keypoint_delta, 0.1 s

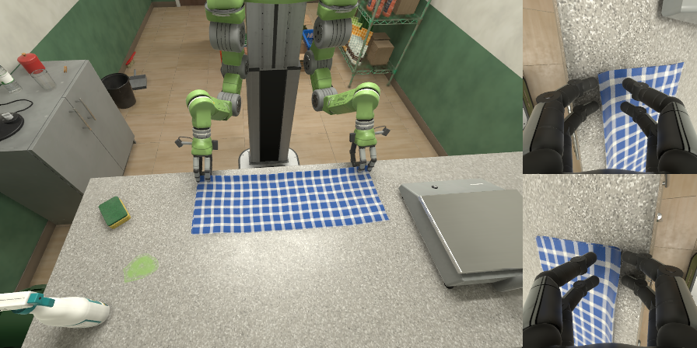R -208 713 501, -6 88 -47, -10 47 88, 31, tips 18 -24 147, 18 23 147, -18 23 146, -18 -23 146. L 382 714 547, 13 87 -47, 4 -48 -88, 30, tips 18 23 147, 18 -23 146, -18 -23 147, -18 23 147. Camera 741, 0 81 58, 100 0 0

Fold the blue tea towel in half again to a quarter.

R500497501499503504500499497t500500500i500501500m500500500 L500498501501498496500502504t500500500i500499500m500499500r500499500
